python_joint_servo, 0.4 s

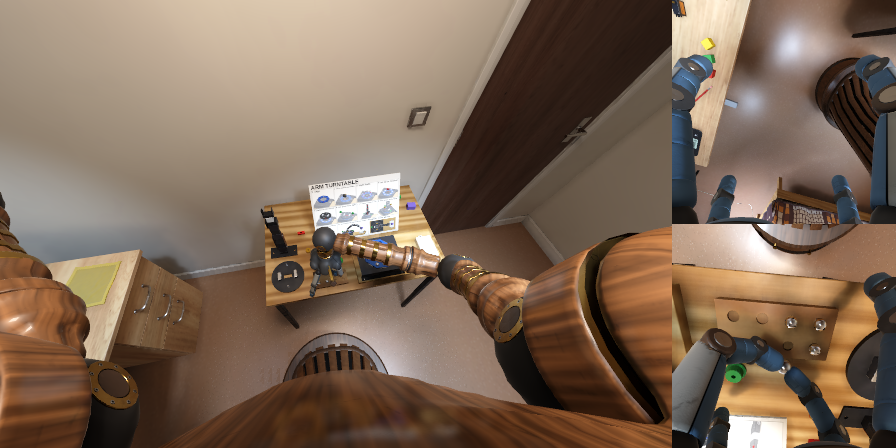R joints 44 37 -107 103 35 -90 14, 477 -16 52, 0 0 -100, 60 80 0, 9, tips 0 -14 162, 117 0 176, 0 14 162, -124 0 174. L joints 40 89 94 130 -87 -89 -9, 0 674 420, 0 -1 -100, 95 -32 1, 195, tips 0 110 179, 110 0 179, 0 -110 179, -110 0 179. Torso joints 516. Base. Camera 105 -6 988, 54 -7 -84, -13 -99 0
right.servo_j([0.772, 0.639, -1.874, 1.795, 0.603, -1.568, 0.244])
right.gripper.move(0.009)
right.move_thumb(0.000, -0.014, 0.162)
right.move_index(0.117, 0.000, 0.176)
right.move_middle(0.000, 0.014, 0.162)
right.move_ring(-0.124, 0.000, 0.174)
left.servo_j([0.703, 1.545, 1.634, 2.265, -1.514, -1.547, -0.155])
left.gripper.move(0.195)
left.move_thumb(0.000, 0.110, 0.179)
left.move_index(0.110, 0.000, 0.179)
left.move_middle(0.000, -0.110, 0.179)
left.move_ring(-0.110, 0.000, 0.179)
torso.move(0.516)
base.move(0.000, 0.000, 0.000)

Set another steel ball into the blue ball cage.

right.servo_j([0.913, 0.713, -1.850, 1.870, 0.710, -1.608, 0.189])
right.gripper.move(0.000)
right.move_thumb(0.000, -0.009, 0.158)
right.move_index(0.116, 0.000, 0.177)
right.move_middle(0.000, 0.007, 0.156)
right.move_ring(-0.117, 0.000, 0.176)
left.servo_j([0.703, 1.544, 1.635, 2.265, -1.512, -1.546, -0.155])
torso.move(0.517)
